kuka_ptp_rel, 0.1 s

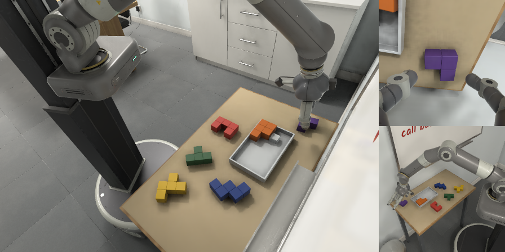R joints -7 58 2 74 -11 40 -78, 779 107 73, 22 5 -98, 23 97 10, 74, tips 0 -50 175, 30 125 157, 0 47 178, -30 124 157. Torso joints 780. Base. Camera 595 -503 646, -28 62 -74, 95 28 -12

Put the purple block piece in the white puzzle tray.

PTP_REL {A1 0.14, A2 0.27, A3 0.06, A4 -0.24, A5 0.00, A6 0.00, A7 -0.12}
GRIP(74.7)
